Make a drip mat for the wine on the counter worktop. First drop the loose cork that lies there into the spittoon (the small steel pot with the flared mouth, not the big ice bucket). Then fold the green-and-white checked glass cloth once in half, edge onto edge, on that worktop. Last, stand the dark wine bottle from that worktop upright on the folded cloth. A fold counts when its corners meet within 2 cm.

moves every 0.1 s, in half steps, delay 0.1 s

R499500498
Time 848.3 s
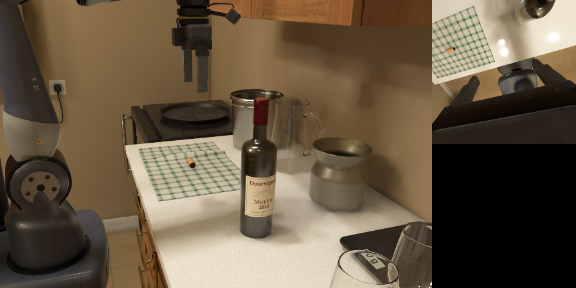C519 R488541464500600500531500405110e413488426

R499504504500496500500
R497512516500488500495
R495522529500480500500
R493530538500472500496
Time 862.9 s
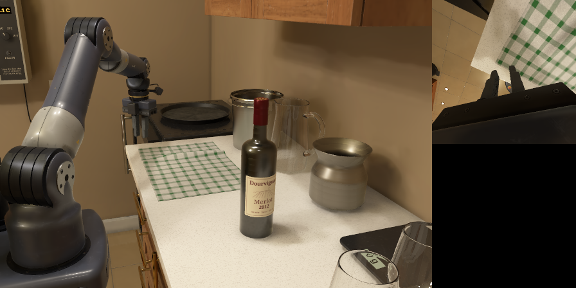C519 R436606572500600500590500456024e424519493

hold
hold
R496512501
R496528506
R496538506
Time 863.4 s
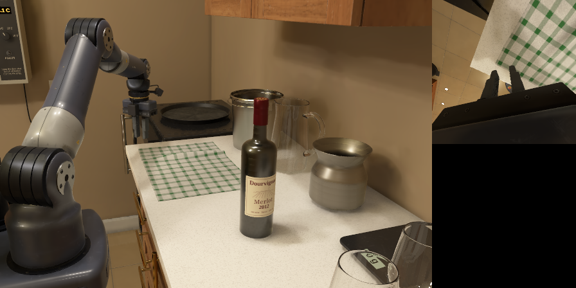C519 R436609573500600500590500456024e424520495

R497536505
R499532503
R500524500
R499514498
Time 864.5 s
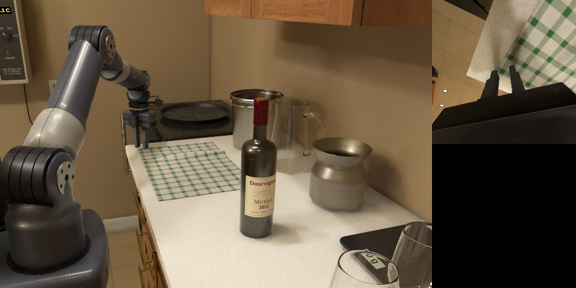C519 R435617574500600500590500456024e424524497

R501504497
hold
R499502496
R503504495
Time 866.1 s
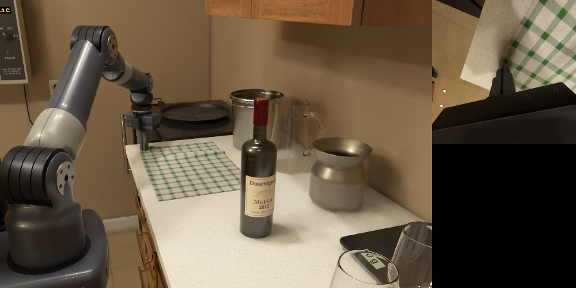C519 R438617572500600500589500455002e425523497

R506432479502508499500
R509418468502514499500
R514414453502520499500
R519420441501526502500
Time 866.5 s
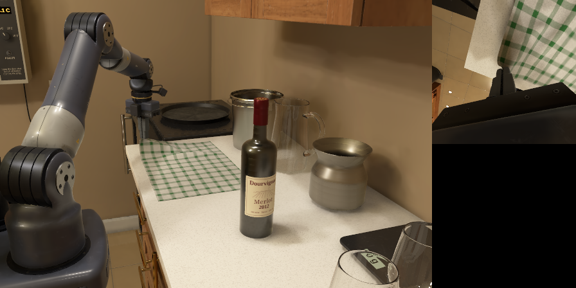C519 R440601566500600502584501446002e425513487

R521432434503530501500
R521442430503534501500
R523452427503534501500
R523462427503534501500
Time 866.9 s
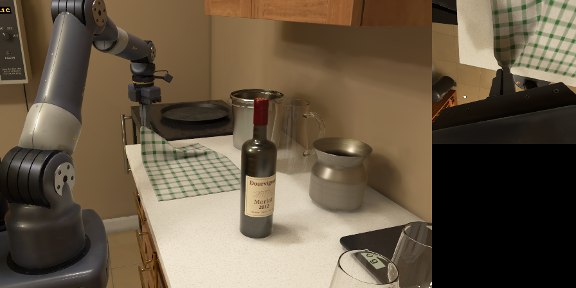C519 R444590553500600504571503430002e425504476

R523470427502536499500
R523476427502536499500
R521482430503534501500
R522488432503534501500
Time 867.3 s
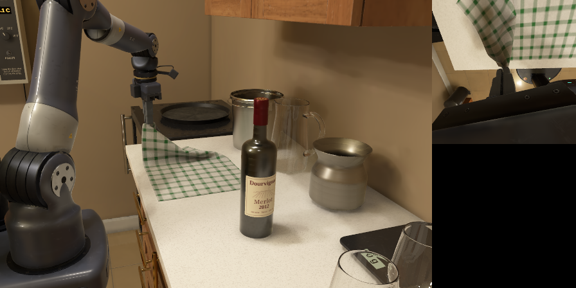C519 R450584536500600507548506412002e424494458

R522492432503536501500
R520496433504536501500
R520502433503536501500
R521506434503536501500
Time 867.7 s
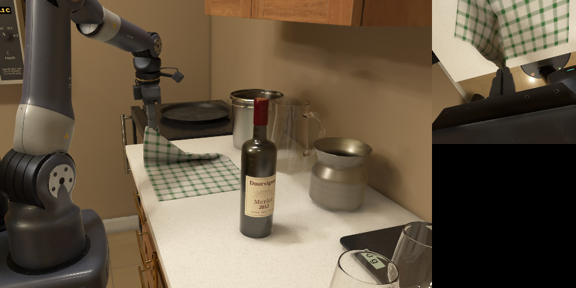C519 R454583522501600509523508403002e422491446

R520510437503534501500
R520512437503534501500
R520518437503534501500
R518524439504536501500
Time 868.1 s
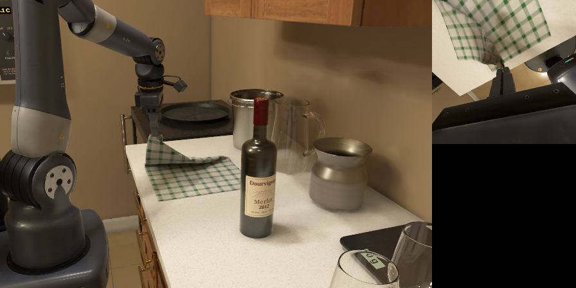C519 R459586508502599511497511401002e420489438

R519528441504536501500
R519534441503536501500
R519546441503534501500
R519556441503532501500
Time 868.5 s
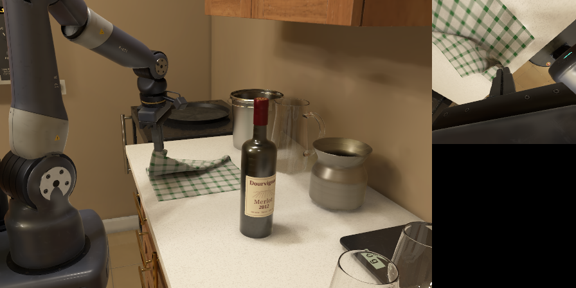C519 R463594496504599513471513405002e419488434

R516564446502526499500
R513568456500518500500
R507562470500510500500
R505552482
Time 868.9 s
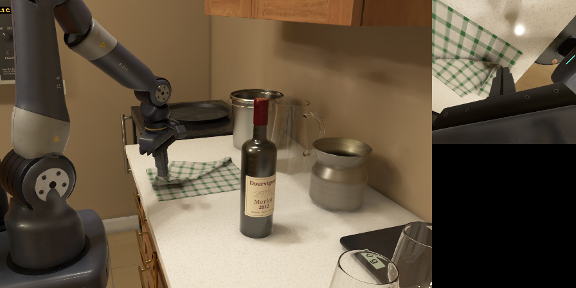C519 R466608487506599513457514411002e423489437

R503542489499502498500
R502534493500502500500
R501520496500502500500
hold
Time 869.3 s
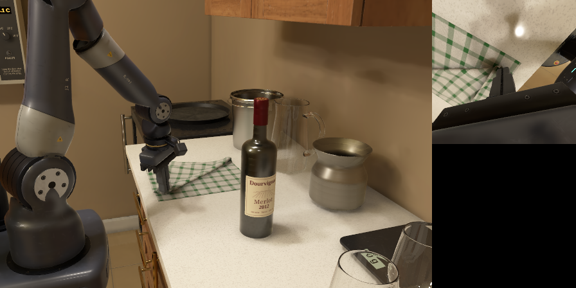C519 R466616486506599513456514411002e428490442

hold
hold
R499500498500500500522
hold
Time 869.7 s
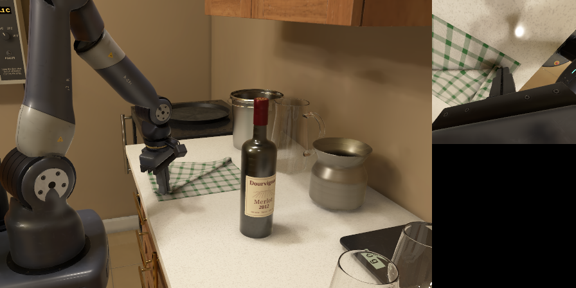C519 R466616485506599512456514411006e428490442

hold
hold
hold
hold
R500502500493500504500
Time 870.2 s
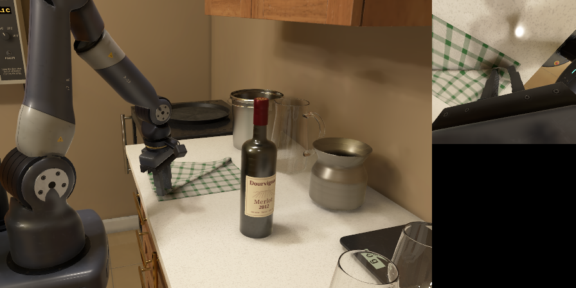C519 R466616485506599512456514411024e428490442

R502506499480500511500
R498508494478500511500
R494504483487500506500
R488500468
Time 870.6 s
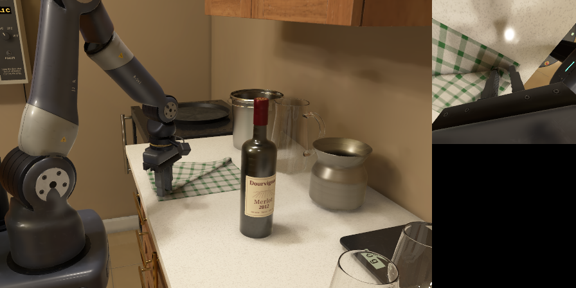C519 R466617484500600500456500410024e431492446

R481498456
R481498456
R483500459
R489488472
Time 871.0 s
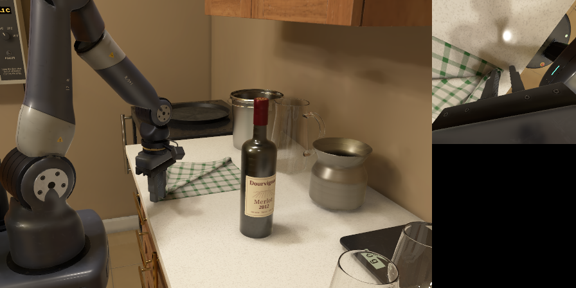C519 R463617476500600500456501410024e428491442

R494466487
R499448504500496500500
R503440522500486500500
R503450537498476501500
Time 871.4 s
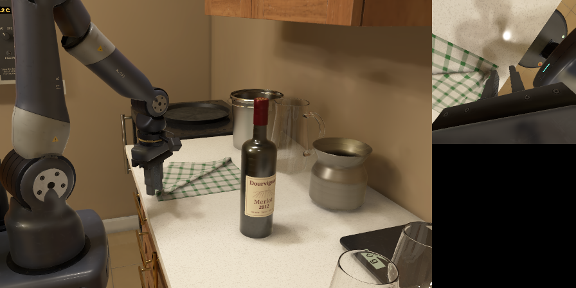C519 R462609475500600501458501409024e422489435

R503474549498470501500
R503496556500464500500
R505504559500462500500
R506504563501464502500
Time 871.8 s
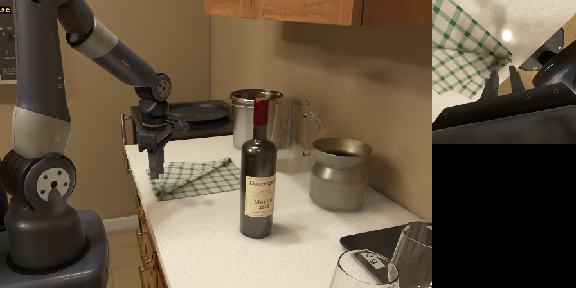C519 R462605488501600499484500401024e423489439

R506504565501464502500
R504504566502462499500
R504504566502462499500
R505504568502462499500
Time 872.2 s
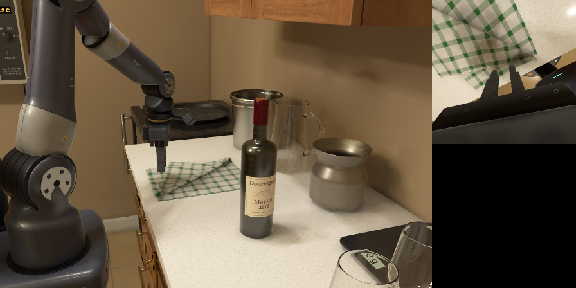C519 R463606503500600500512500401024e428492449

R506504570500464500500
R506502570501464502500
R506504572501462502500
R505504574502462499500
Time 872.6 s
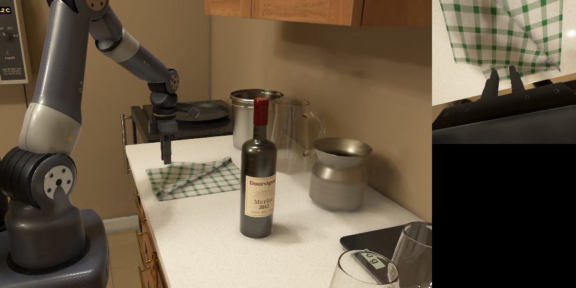C519 R465606518500600499539499408024e432497460

R505504574502464499500
R505502574502464499500
R506502570502466499500
R505502559500470500500
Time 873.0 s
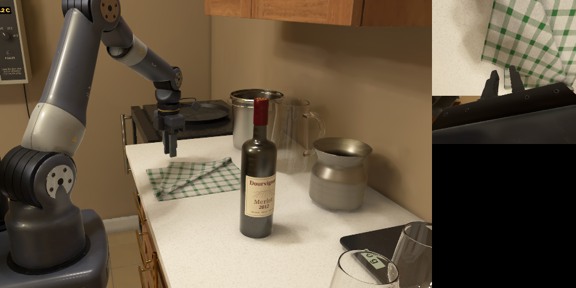C519 R466607535500600500563500422024e435503471

R503500543500478500500
R501500523503488501500
R501500508
R500498500500500500500
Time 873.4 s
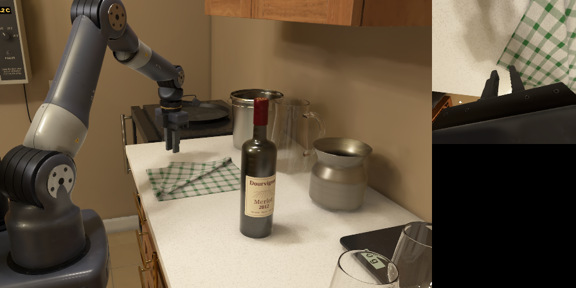C519 R466608541500600500571500429024e436506475

hold
hold
R499514498
R496528501
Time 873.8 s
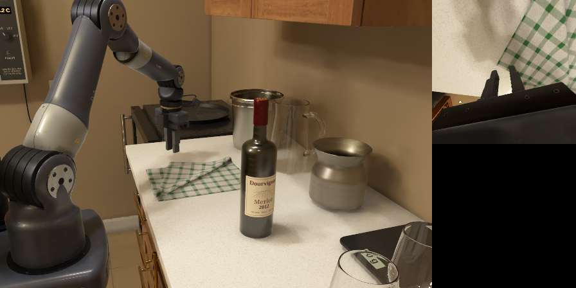C519 R466609541500600500571500429024e436506476

R496536501
R496538501
R497532499
R497524499
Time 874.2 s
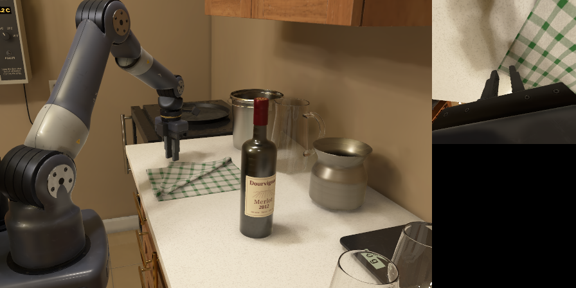C519 R465616542500600500571500429024e437509479

R499512498
hold
hold
hold
hold
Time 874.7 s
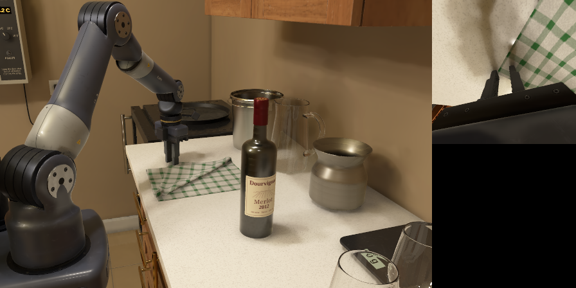C519 R465618542500600500571500429024e437510480

R499502498
hold
R499504498
R501504496
R504504492
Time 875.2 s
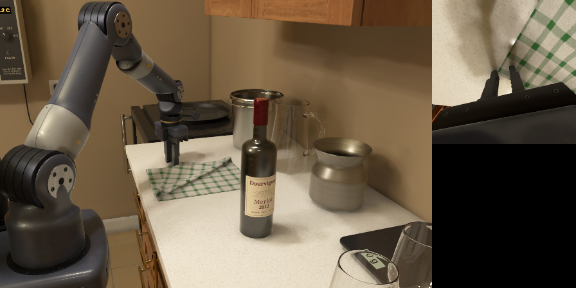C519 R465619542500600500571500429024e438510480

R506502492500500500492
R507502489
R508502491
R506502492500500500493
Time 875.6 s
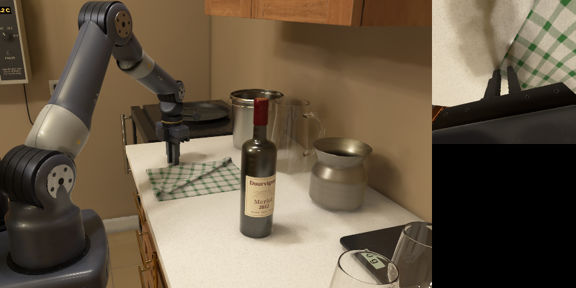C519 R467619540500600500570500429015e438510479

R504502492
R503502495500500500497
hold
R499502498500500500497
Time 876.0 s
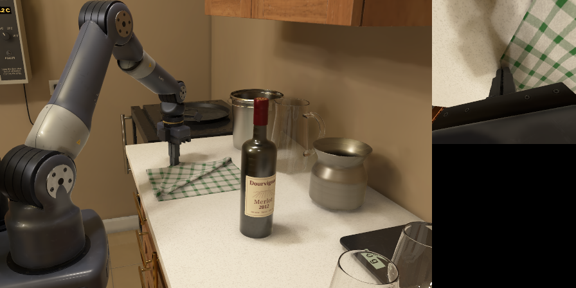C519 R467619540500600500570500429002e438509479

hold
hold
R503482495500498500500
R508456493
R518430486501496502500
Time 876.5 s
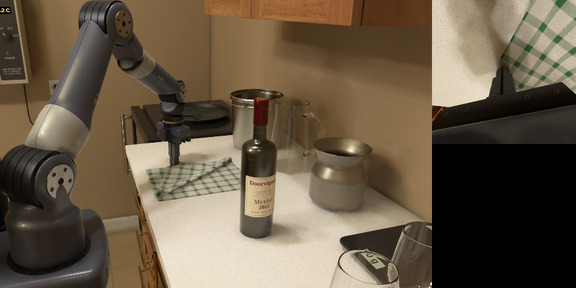C519 R467618540500600500571500429002e438509478

R531418478501494504500
R546418468501490504500
R557428463499488504500
R567440455502486506500
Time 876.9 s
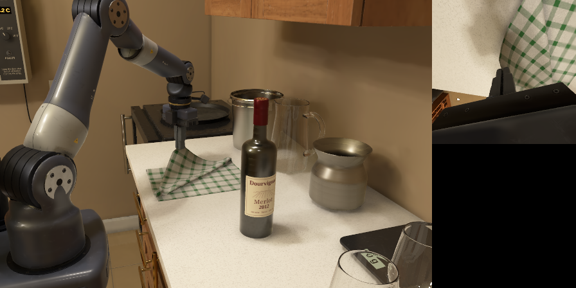C519 R476600534498600501575502434002e439503468

R574454451502484506500
R580468447502484506500
R581482446504484505500
R583498444504482505500
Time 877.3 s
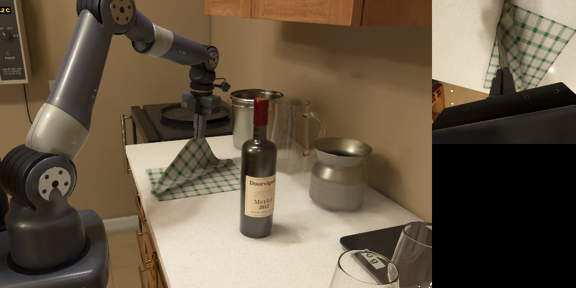C519 R492591524493600502582507443002e446503463

R581512444506482504500
R578530448506484504500
R574544449506484504500
R562560457505490503500
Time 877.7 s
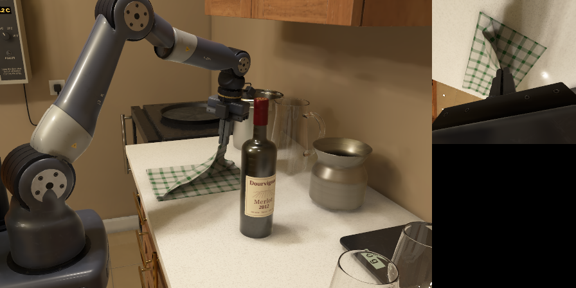C519 R508594514489599504587512453002e454506461

R552570464504496501500
R534568474502500499500
R520558483
R510546491499502498500
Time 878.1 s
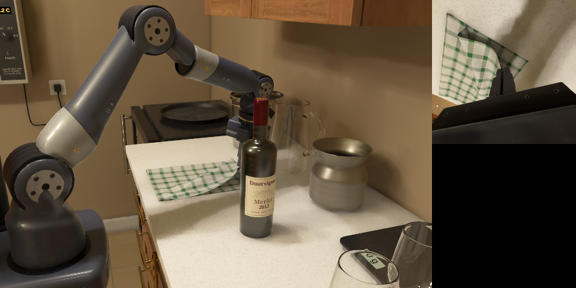C519 R520609506487599506589514457002e466514461

R504536494
R501518496
R499504498
hold
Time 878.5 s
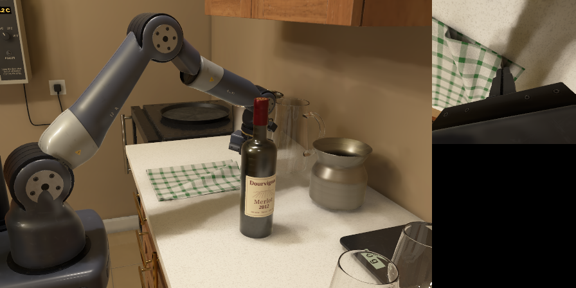C519 R521616506488599506589514456002e468515462

R497498499
R499498496
R499498490
R499498484
R500498481
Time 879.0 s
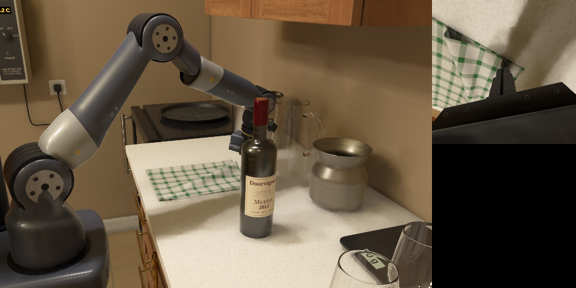C519 R521616505488599506589514456002e467515461

R501498483500500500522
hold
hold
hold
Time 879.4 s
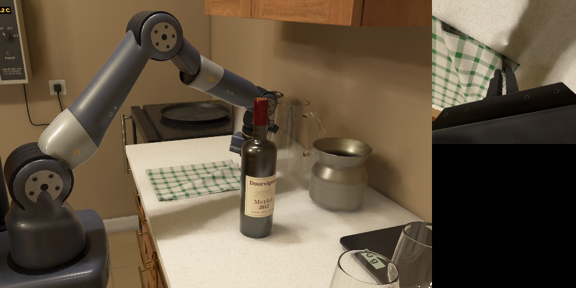C519 R521616502488599506589514456014e468514460

hold
hold
R499500498499500498500
R497504499494500487500
R497506497488500476500
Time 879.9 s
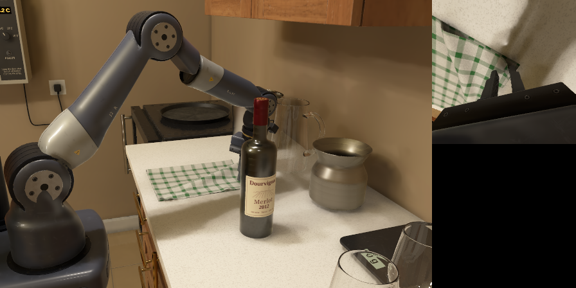C519 R522616502489599505589512456024e466514460

R506504494491500480500
R522500489
R534500483
R541498483
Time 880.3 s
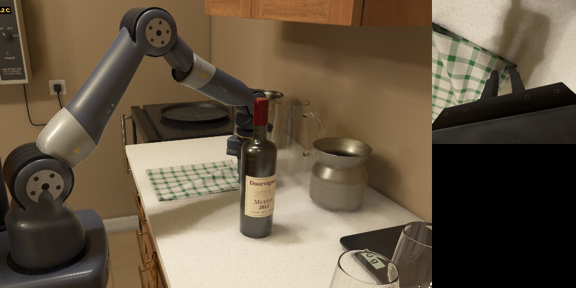C519 R524617501500600500590500456024e466514461

R537498484
R529502484
R516504491
R504506494
